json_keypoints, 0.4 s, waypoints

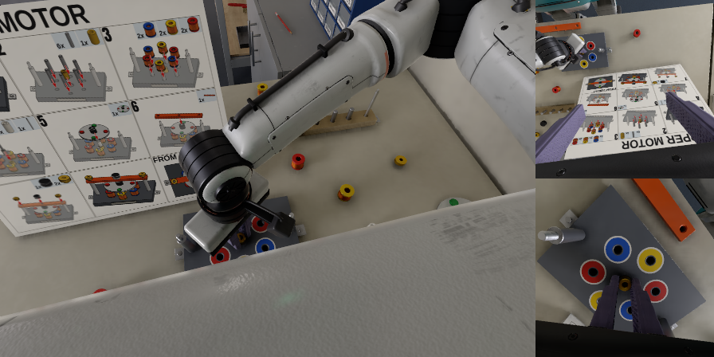R 285 5 33, 0 0 -100, -61 80 0, 19. L 397 190 475, 0 0 -100, 0 100 0, 128. Base. Head -14 60. Camera 135 -16 508, 49 -12 -87, -24 -97 0
{"right": {"points": [284.1, 5.1, 152.5, 296.3, -10.2, 32.6, 272.7, 20.8, 32.5]}, "left": {"points": [397.3, 190.5, 595.4, 397.2, 264.3, 475.3, 397.5, 116.3, 475.5]}, "base": [0.0, 0.0, 0.000], "head": [-0.237, 1.047]}

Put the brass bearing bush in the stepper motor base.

{"right": {"points": [284.1, 4.7, 152.5, 300.9, -16.1, 32.5, 268.1, 26.7, 32.6]}, "left": {"points": [398.1, 190.0, 595.0, 398.0, 263.9, 475.0, 398.3, 115.9, 475.1]}, "base": [-0.7, 0.1, -0.001], "head": [-0.228, 1.041]}
